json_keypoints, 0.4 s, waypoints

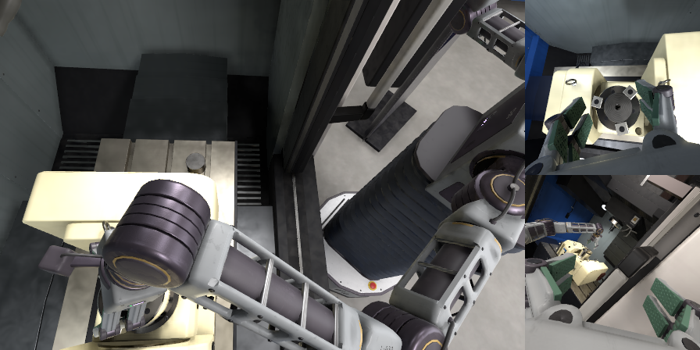R 343 -33 626, 27 96 -7, 89 -23 38, 112. L 426 847 399, 23 44 -87, 89 -46 0, 82. Camera 283 745 865, 22 -36 -90, -73 -68 10
{"right": {"points": [310.0, -147.6, 634.8, 283.9, -17.5, 600.9, 401.9, -47.5, 651.5]}, "left": {"points": [398.3, 793.9, 502.6, 470.7, 823.4, 398.4, 380.5, 870.5, 398.7]}}

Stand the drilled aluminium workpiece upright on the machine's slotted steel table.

{"right": {"points": [309.9, -147.4, 634.7, 283.8, -17.3, 600.9, 401.9, -47.4, 651.5]}, "left": {"points": [404.1, 797.1, 458.3, 476.2, 829.0, 354.4, 384.5, 873.9, 354.7]}}
